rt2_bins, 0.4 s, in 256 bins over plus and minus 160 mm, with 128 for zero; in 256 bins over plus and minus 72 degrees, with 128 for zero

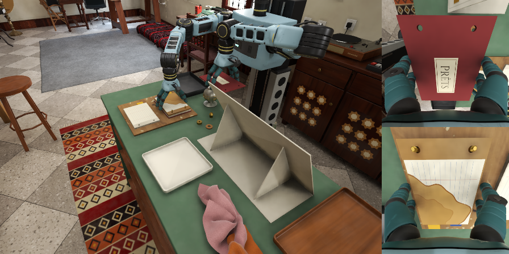R 540 6 31, 0 0 -100, 100 4 0, 112, tips 19 -70 129, 19 71 129, -19 71 129, -19 -70 129. L 354 164 173, 0 0 -100, 100 4 0, 112, tips 18 71 128, 19 -69 129, -19 -69 130, -19 71 128. Base. Camera 890 887 621, -36 -70 -62, -89 46 0

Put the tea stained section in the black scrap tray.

0 128 128 128 128 128 128 18 128 137 131 128 116 132 128 115 132 128 141 132 128 128 128 128 128 128 8 128 128 128 128 128 128 128 128 128 128 128 128 128 128 128
